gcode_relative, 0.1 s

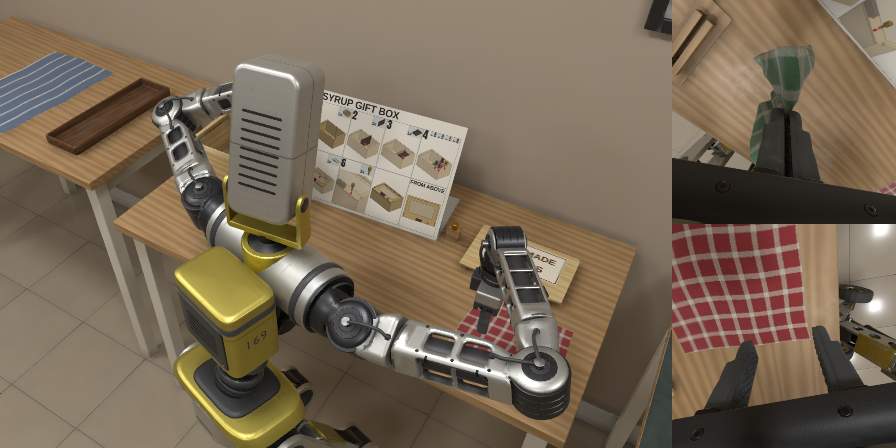R 346 -293 152, 0 0 -100, -94 -33 0, 50. L 336 292 236, 5 -4 -100, 74 -67 6, 3. Base. Camera -434 -689 1150, 50 54 -67, 73 -68 0

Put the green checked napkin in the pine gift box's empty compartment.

T2 G91 G1 X1.0 Y18.4 Z1.3 A-0.1 B-0.7 C3.3 S1.2
